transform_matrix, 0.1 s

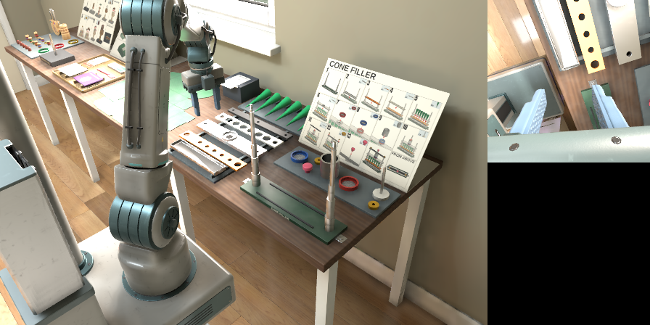R 446 298 242, 0 -1 -100, 97 -23 0, 54. Base. Camera -185 -634 832, 51 64 -58, 74 -66 -7
matrix: 0.229 0.973 0.001 0.446 0.973 -0.229 -0.008 0.298 -0.007 0.003 -1.000 0.242; gripper: 0.054
base: 0.000 0.000 0.000

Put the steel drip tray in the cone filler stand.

matrix: 0.057 0.998 0.002 0.445 0.998 -0.057 0.001 0.331 0.001 0.002 -1.000 0.213
